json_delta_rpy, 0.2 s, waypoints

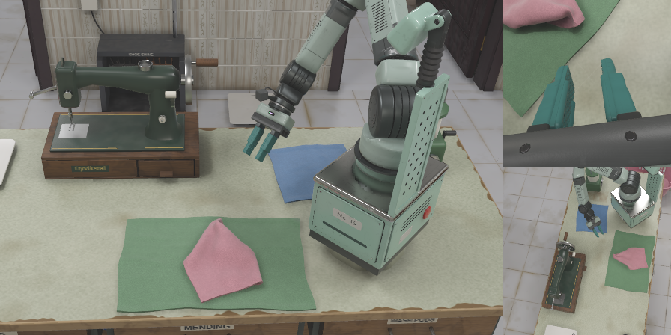R 323 60 949, 0 72 -70, 100 0 0, 30. Camera -509 1120 1951, 49 -62 -61, -76 -65 5

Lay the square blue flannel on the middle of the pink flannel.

{"arm": {"position": {"x": -3.5, "y": -51.1, "z": -13.6}, "rotation": {"roll": -1.0, "pitch": 0.0, "yaw": -7.5}}}
